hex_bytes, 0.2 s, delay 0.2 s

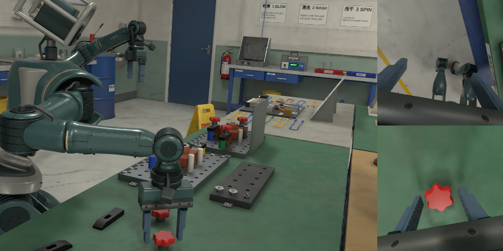R -27 435 755, 0 100 0, -96 0 -29, 62. L -217 204 1650, 0 100 0, 52 0 -86, 110. Base. Camera 467, 2 24 97, 100 -7 0

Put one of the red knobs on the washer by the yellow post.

7FD7F0822800800800899800800800800800800000800800800
